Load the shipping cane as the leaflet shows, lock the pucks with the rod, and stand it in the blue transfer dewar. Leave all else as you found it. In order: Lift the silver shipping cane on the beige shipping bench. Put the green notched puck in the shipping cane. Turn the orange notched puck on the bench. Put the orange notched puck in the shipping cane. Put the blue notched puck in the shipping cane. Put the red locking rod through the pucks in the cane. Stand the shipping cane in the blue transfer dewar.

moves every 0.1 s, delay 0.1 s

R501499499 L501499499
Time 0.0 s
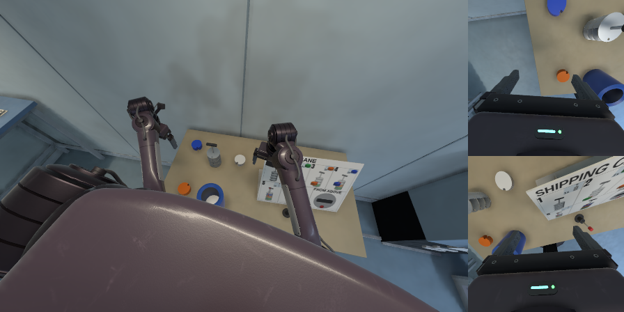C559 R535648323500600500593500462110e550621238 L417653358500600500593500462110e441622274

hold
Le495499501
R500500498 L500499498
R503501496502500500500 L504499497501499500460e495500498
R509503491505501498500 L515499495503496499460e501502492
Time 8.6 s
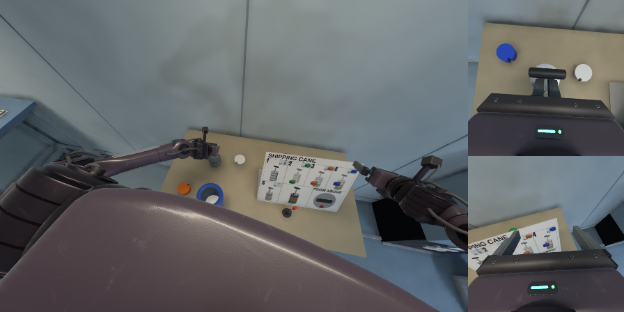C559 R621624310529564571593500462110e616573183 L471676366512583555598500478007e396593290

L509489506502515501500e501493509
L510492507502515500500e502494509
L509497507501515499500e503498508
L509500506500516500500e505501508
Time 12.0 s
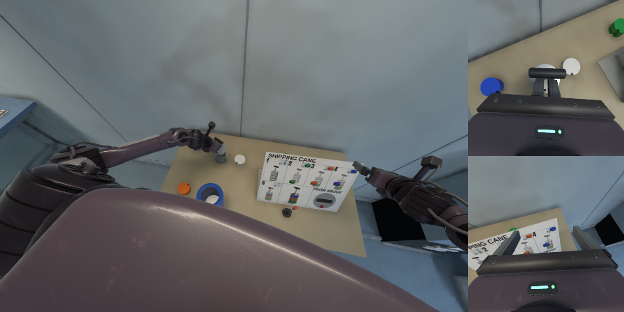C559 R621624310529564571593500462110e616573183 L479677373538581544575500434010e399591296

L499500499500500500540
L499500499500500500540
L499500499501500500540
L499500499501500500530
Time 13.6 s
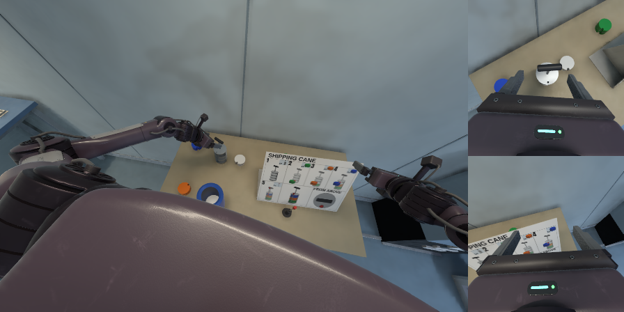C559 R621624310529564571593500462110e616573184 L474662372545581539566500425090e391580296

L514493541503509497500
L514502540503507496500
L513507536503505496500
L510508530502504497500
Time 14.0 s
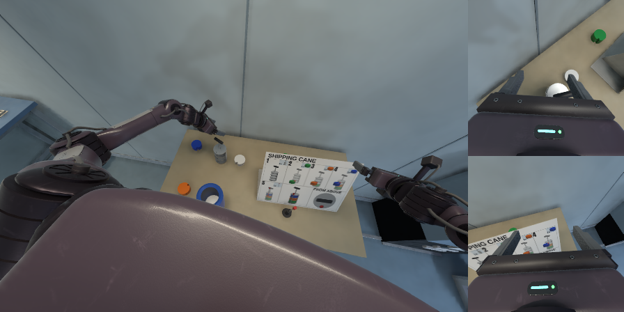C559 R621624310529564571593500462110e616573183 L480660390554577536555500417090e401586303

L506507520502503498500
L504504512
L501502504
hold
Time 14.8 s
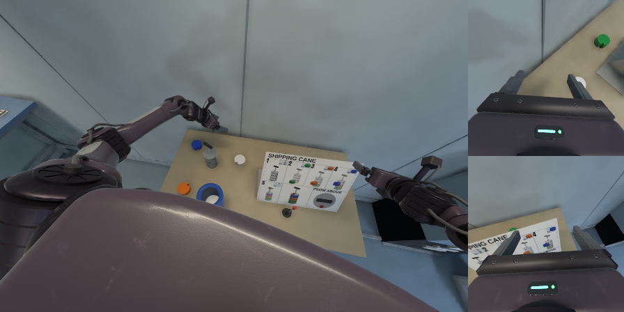C559 R621624310529564571593500462110e616573183 L483663398557574535552501415090e411589310

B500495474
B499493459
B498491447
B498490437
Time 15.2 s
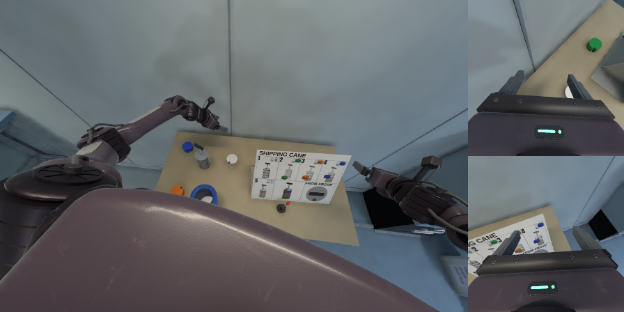C559 R621624309529564571593500462110e617573185 L483663398557574535552500415090e409589307

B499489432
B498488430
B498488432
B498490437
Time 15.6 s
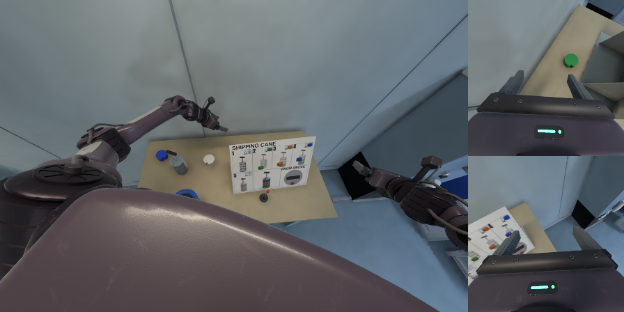C559 R621624309529564571593500462110e616573186 L483663398557574535552500415090e407589307

B499491445
B499493456
B499495470
L498500500 B500498485
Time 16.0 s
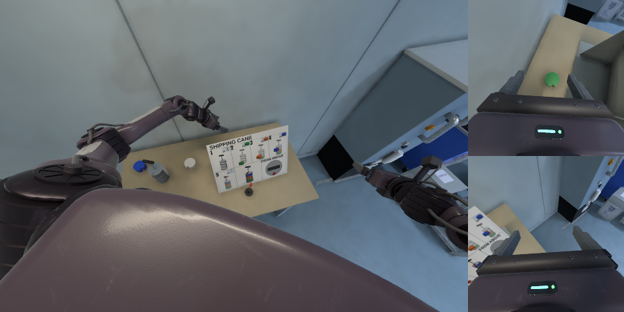C559 R621624310528564571593500463110e615573185 L483663398556575535552501415090e409589309

hold
hold
hold
hold
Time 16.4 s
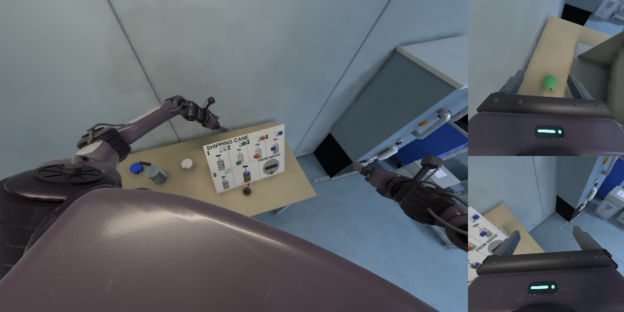C559 R621624310529564571593500463110e616573183 L483663398557575535552500415090e411589309

hold
hold
hold
hold
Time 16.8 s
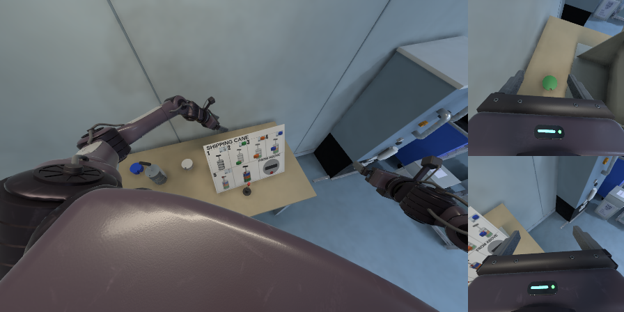C559 R621624310529564571593500462110e615573183 L483663398557574535552501415090e410589310

hold
R499502498 L500502499
R500508498e501508502 L500507499e502509501
R500515498e501517502 L500515498e502517501
R500521498e501522502 L499521499e503521501
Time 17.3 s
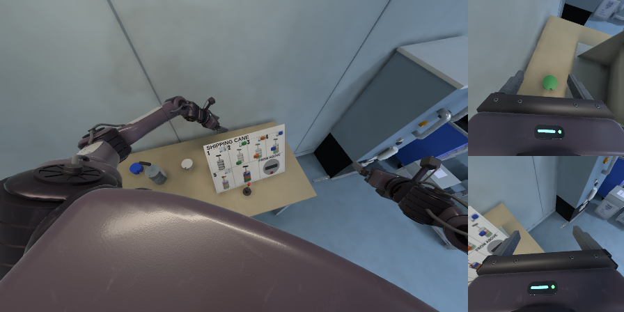C559 R621624310529564571593500462110e616573183 L483664398557574535552501415090e411589310

R500523499e500522502 L499524500e504522502
R499523499e500522502 L500523499e504522502
R499520498e500521502 L500519499e503521501
R499518498e501520501 L499517499e502520501
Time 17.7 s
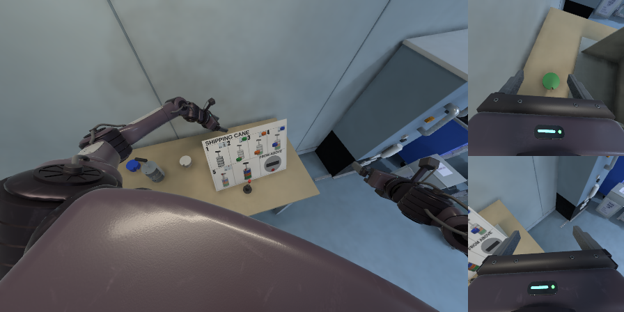C559 R621625310529564571593500462110e615574183 L483665398557574535552500415090e411590310

R499518498e501520502 L499518498e502520501
R500519498e501520502 L499519499e502520502
R500520498e501521502 L500520499e502521502
R500519498e501522502 L500519499e502521501
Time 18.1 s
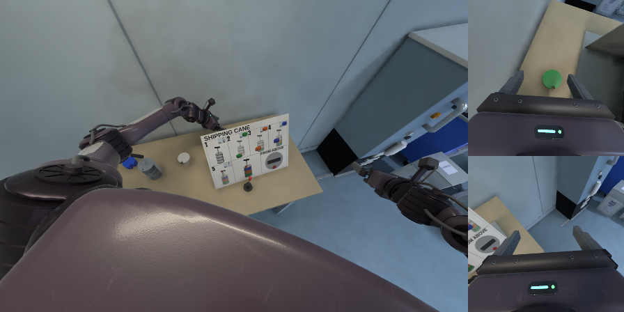C559 R621625310529564571593500462110e615574183 L483665398557574535552500415090e411590310

R499514499e501520502 L499514499e500519501
R499507498e502512502 L499507499e500512501
hold
hold
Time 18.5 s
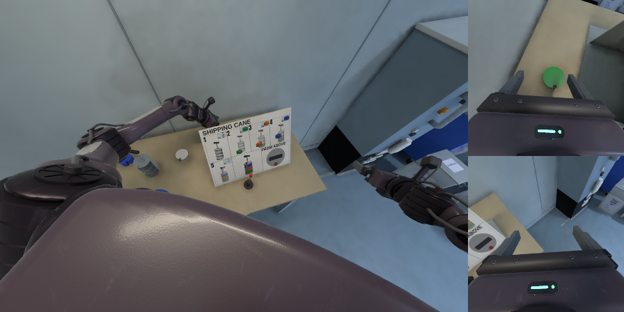C559 R621623309529564571593500462110e616573183 L483663398557574535552501415090e410589309

hold
L500500499
R500500499
L499504496500501499500
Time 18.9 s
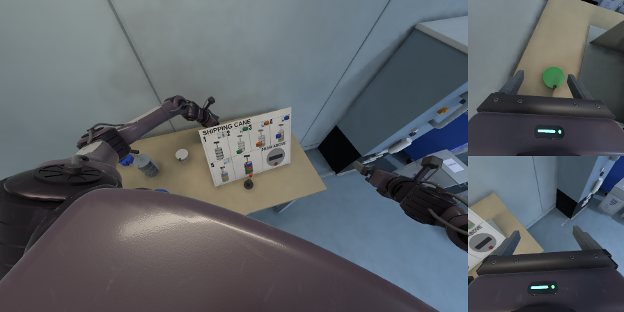C559 R621623309529564571593500462110e616573183 L483663398557574535552501415090e411589310

L498511492501503499500
L497519487501506498500
L497524485501507497500
L497523486501506497500
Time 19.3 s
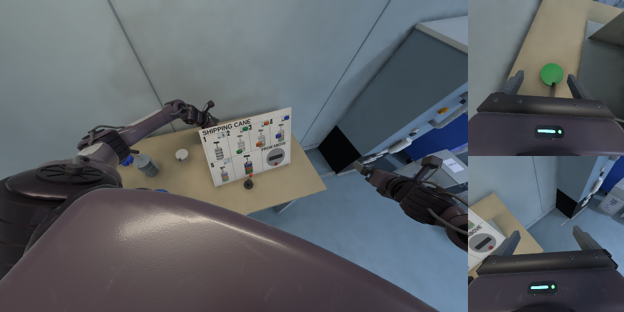C559 R621624310529564571593500462110e616573183 L483668396560573533548500412090e411590309

L497517489501505498500
L498508493501503499500
hold
L500500498
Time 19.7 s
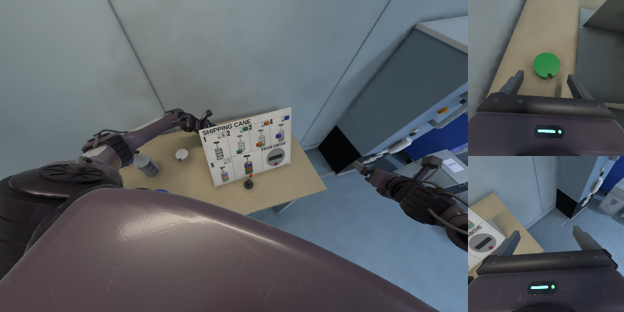C559 R621624310529564571593500462110e616573183 L482675391564571529541500409090e412592307

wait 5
L500499499
hold
hold
L501500500
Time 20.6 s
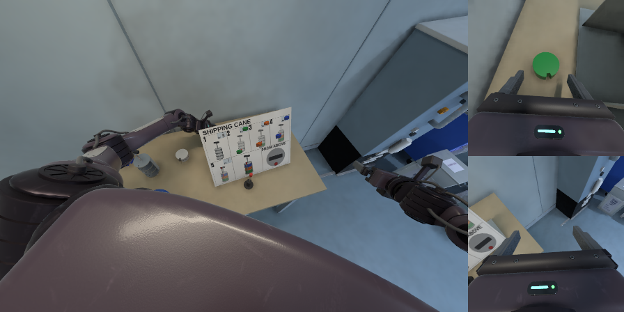C559 R621624310529564571593500462110e616573183 L482676391564571529541500409090e412593307

L506505502
L511511504
L514515506
L516516507
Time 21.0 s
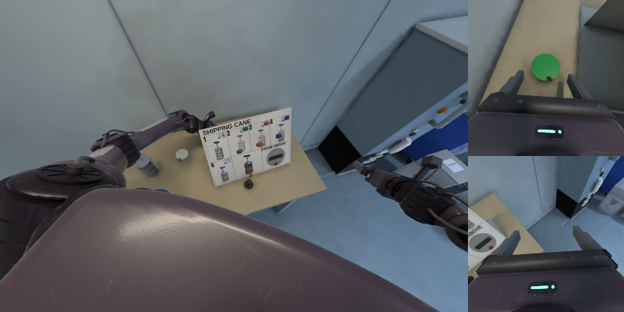C559 R621624310529564571593500462110e616573183 L485679393564571529541500409090e416594309

L514514506
L510510504
L505505501
hold
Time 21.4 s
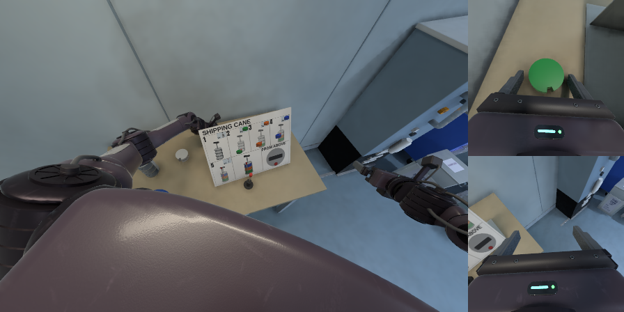C559 R621624309529564571593500462110e615573183 L491685395564571529541500409090e426596312

hold
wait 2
L499499499500500500460
L499499499500500500460
L500499499500500500460
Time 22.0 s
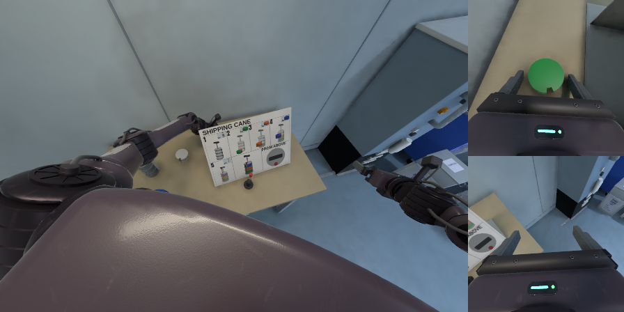C559 R621624310529564571593500462110e616573183 L491685395564571529541500409090e427596313

hold
L500499499500500500460
L499499499500500500460
L499499498500500500490
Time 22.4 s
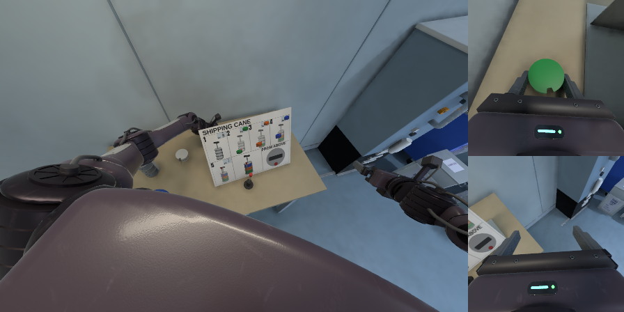C559 R621624310529564571593500462110e616573183 L491685395564571529541500409066e427596313

L499499498500500500490
L499494498500500500490
L497485498
L489477498500499501500
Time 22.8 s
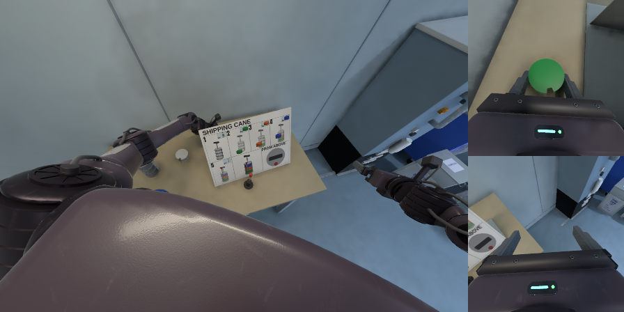C559 R621624309529564571593500462110e615573183 L491685395564571529541500409066e426596312

L475473495499497502500
L463472491498496504500
L457474489497496505500
L456475486497495505500
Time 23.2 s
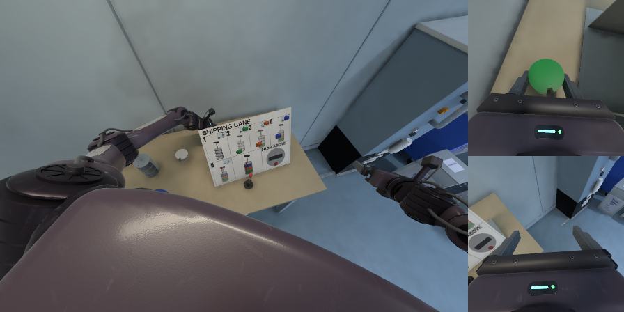C559 R621624309529564571593500462110e615573183 L481674393560574530545500411066e412592308

L457476482497495505500
L460477476497495505500
L462477472497495504500
L464478468497495504500
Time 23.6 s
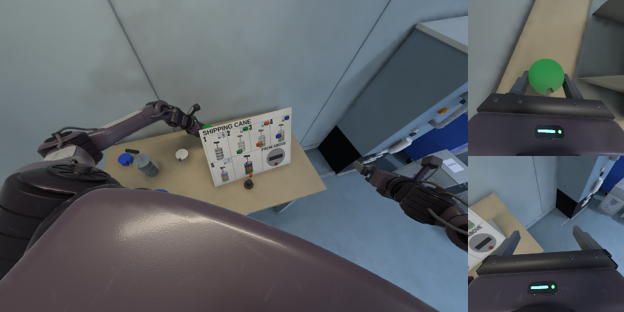C559 R621624310529564571593500462110e616573183 L462664385551580531552500415066e396582300

L466480464497495503500
L469482462498495503500
L472483460498495503500
L473485457498495502500
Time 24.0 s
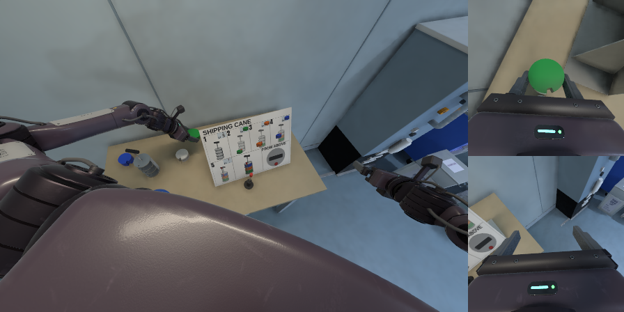C559 R621624310529564571593500462110e616573184 L447656371544584532559500419066e382561291

L474487456499495501500e500434492
L474488456499495501500
L473490457499495501500
L472494456500495500500
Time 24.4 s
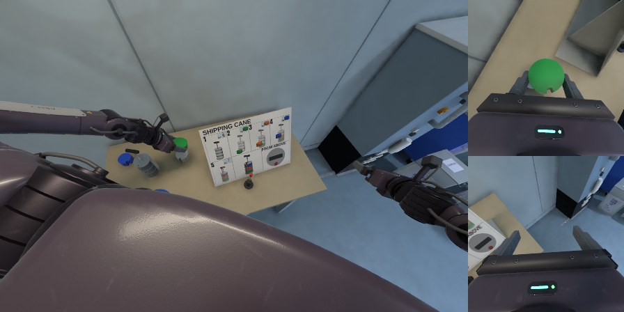C559 R621624310529564571593500462110e616573184 L435650352538586533565500424066e381532288

L471497456500495499500
L470500458501494499500
L469505460501494499500
L467510463502493498500
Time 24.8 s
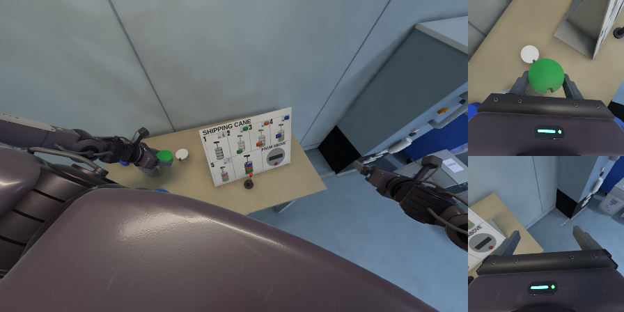C559 R621624310529564571593500462110e616573184 L423649333536586537572500430066e385518284

L464514468503493498500
L464520473504492497500
L463526478505491496500
L465532485506491496500
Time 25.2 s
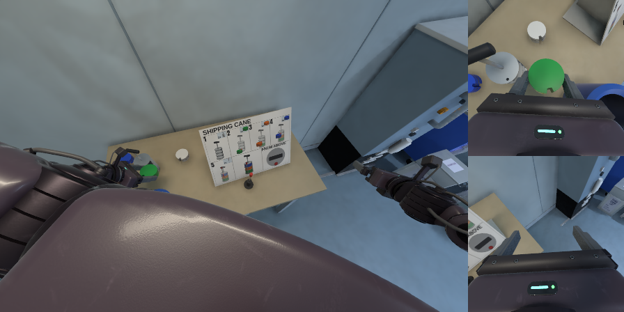C559 R621624310529564571593500462110e616573184 L407655320534583544579500439066e383522284

L468537492507491496500
L473539497507491496500
L477539500507491497500
L483532502506493498500
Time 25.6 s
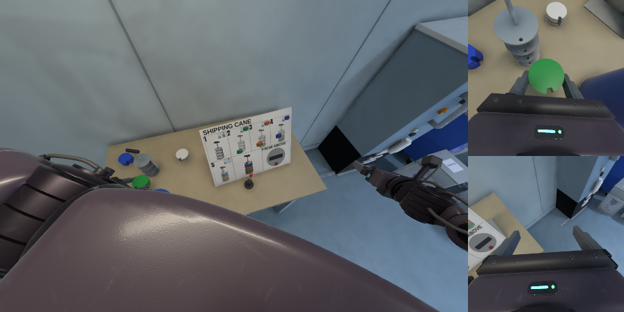C559 R621623310529564571593500463110e616573184 L393671315533576556586499450066e379545285

L489522502505495498500
L494512501503496499500
L498504500
hold
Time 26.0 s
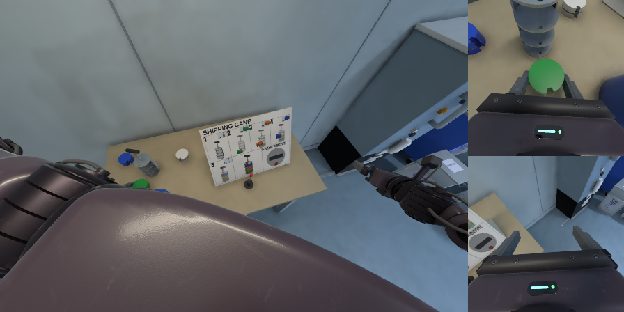C559 R621623310529564571593500462110e617573184 L388682316531571563590500457066e380562285

hold
L502499506
L504499512
L504499513
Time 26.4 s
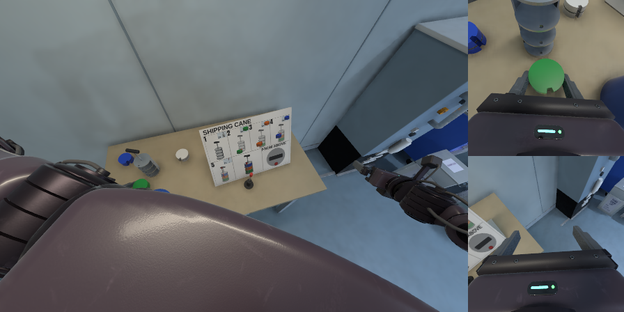C559 R621624310529564571593500462110e616573184 L388683317530571564590500457066e379562285

L503498512
L503498513
L503499515
L503499517
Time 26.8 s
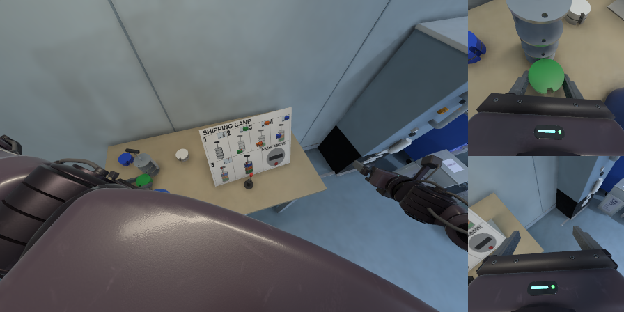C559 R621623310529564571593500462110e616573184 L389683324530571564590500457066e379560286

L503499518
L503499517
L503499514
L502498508
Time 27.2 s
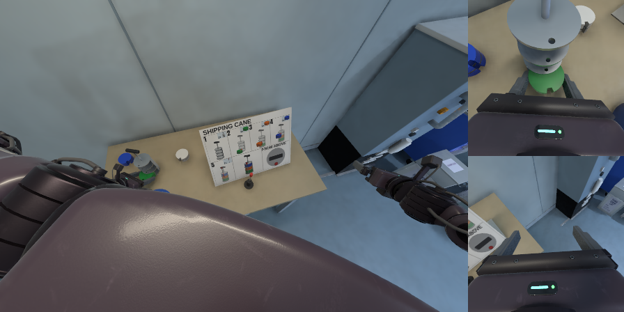C559 R621623310529564571593500462110e616573184 L391683331530571564590500457066e380560286

hold
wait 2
L500499499500500500514
L500499499500500500511
hold
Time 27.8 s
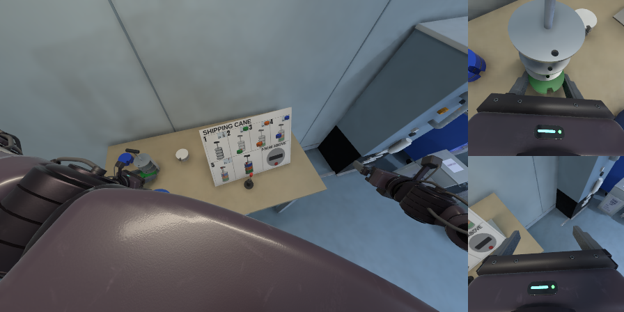C559 R621623310529564571593500462110e616573184 L391683334530571563590500457066e380559287

hold
hold
hold
L500500497500498500500
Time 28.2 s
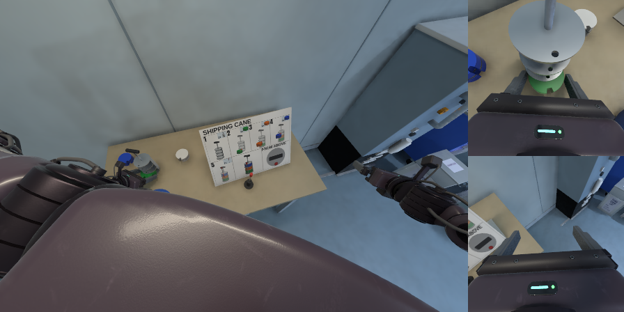C559 R621624310529564571593500462110e616573184 L391683334530571564590500457077e380559287

L499500493500495500500
L499499488500492500500
L498499486501491500500
L497499486501490500500
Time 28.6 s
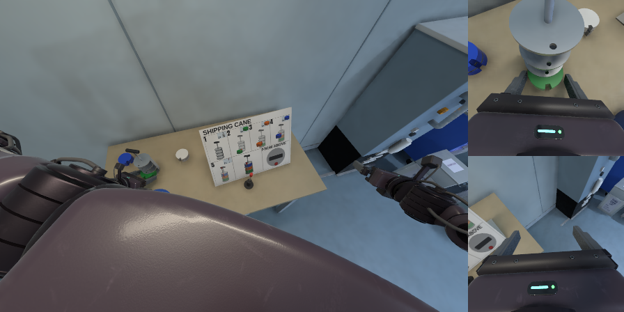C559 R621624310529564571593500462110e616573184 L391683331526571565593500464077e379559286

L498499486500490500500
L498499487500491500500
L498500489500493500500
L499500493501495500500
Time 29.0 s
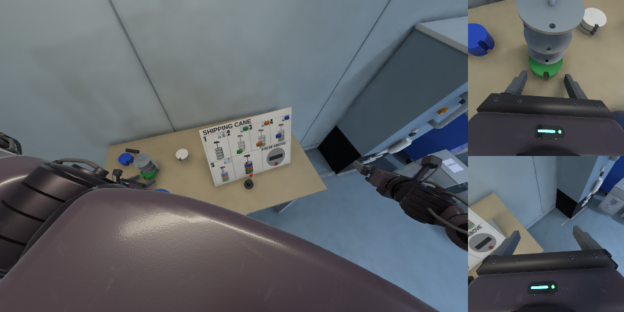C559 R621624310529564571593500462110e616573184 L389683326516571569597500478077e379560286

hold
hold
hold
L500499499500500500467
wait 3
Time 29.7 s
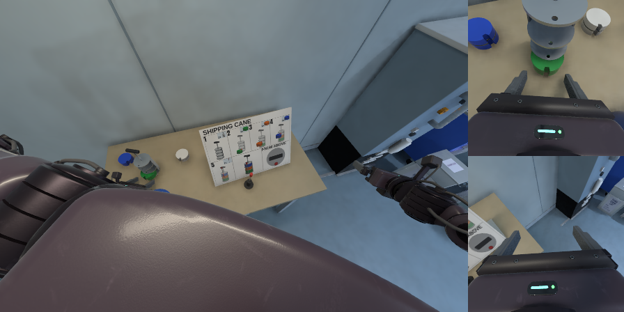C559 R621624310529564571593500462110e616573184 L389683324513570570598500482077e379560286

hold
hold
hold
hold
